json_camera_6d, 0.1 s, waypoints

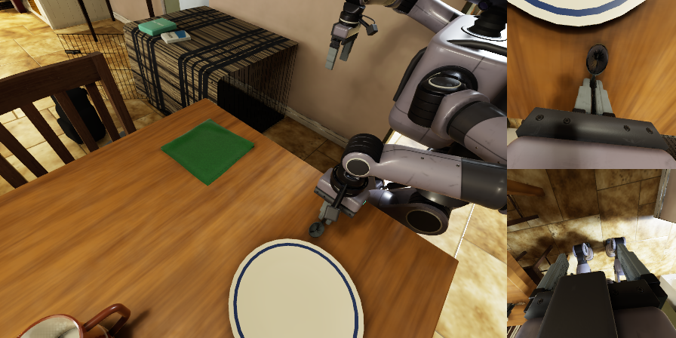R 305 -394 891, -6 66 75, 68 -52 51, 94. L 179 112 588, -6 65 76, -73 -55 41, 10. Camera 1278, 6 -66 -75
{"right": {"position": [0.305, -0.394, 0.891], "rotation": [-0.730, -0.540, 0.419, 0.681, -0.522, 0.513], "gripper": 0.094}, "left": {"position": [0.179, 0.112, 0.588], "rotation": [-0.679, 0.527, -0.511, -0.731, -0.545, 0.410], "gripper": 0.010}}

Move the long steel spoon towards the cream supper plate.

{"right": {"position": [0.305, -0.394, 0.891], "rotation": [-0.730, -0.540, 0.419, 0.681, -0.522, 0.513], "gripper": 0.094}, "left": {"position": [0.179, 0.112, 0.588], "rotation": [-0.679, 0.526, -0.511, -0.731, -0.545, 0.410], "gripper": 0.030}}
